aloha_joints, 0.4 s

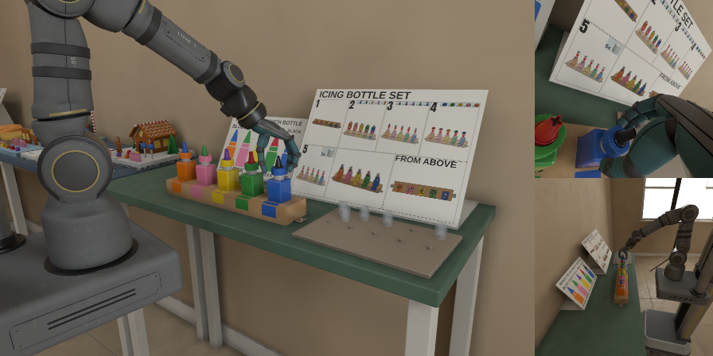R joints 17 -4 15 128 -34 26 52, 450 -44 116, -1 0 -100, 89 -46 -1, 42, tips 12 12 104, 20 66 105, 5 67 105. Torso joints 509. Base. Camera -98 -661 329, 62 74 -28, 76 -65 -4
[0.293, -0.064, 0.262, 2.236, -0.590, 0.456, 0.911, 0.52, 0.012, 0.012, 0.104, 0.020, 0.066, 0.105, 0.005, 0.067, 0.105, 0.509, 0.000, 0.000, 0.000]

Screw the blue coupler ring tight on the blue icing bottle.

[0.130, -0.057, -0.086, 2.228, 0.426, 0.380, -0.621, 0.52, 0.012, 0.011, 0.104, 0.020, 0.066, 0.105, 0.005, 0.066, 0.105, 0.509, 0.000, 0.000, 0.000]
